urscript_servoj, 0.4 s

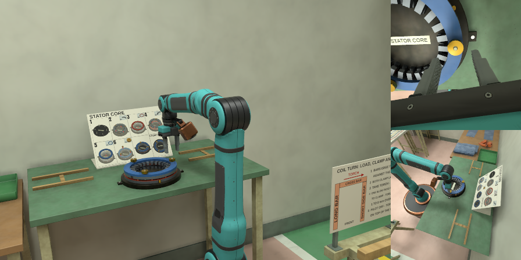R joints 8 -10 108 0 81 170, 554 -66 124, 0 0 -100, 4 -100 0, 50. Base. Camera -961 764 641, 82 -52 -24, -55 -84 -5
servoj([0.1322, -0.1680, 1.8837, -0.0034, 1.4221, 2.9719])
rq_move(140)
set_base([0.000, 0.000, 0.0000])

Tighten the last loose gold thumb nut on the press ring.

servoj([0.1331, -0.2520, 1.8322, -0.0031, 1.5586, 2.9703])
set_base([0.000, 0.000, -0.0001])
